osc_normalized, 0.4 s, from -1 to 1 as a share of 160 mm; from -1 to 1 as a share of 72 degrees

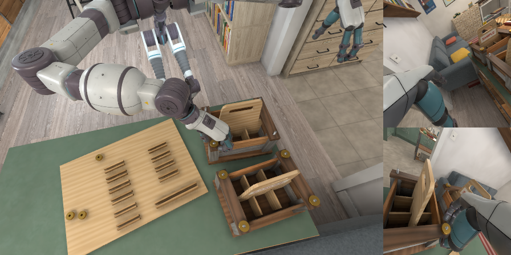R 829 -24 914, 2 1 -100, 71 70 2, 40, tips 22 28 153, 34 88 154, 9 88 154. L 679 498 1046, 0 1 -100, -100 -1 0, 119, tips 21 14 152, 30 -130 154, 6 -130 154. Camera 1088 -155 1523, -49 11 -86, 34 94 -7

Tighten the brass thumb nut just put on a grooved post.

[-0.004, 0.004, -0.004, 0.007, -0.004, 0.314, 0.32, 0.000, 0.000, 0.000, 0.000, 0.000, 0.000, 0.000, 0.000, 0.000, 0.000, 0.001, 0.000, 0.000, 0.000, 0.000, -1.00, 0.000, 0.000, 0.000, 0.000, 0.000, 0.000, 0.000, 0.000, 0.000]
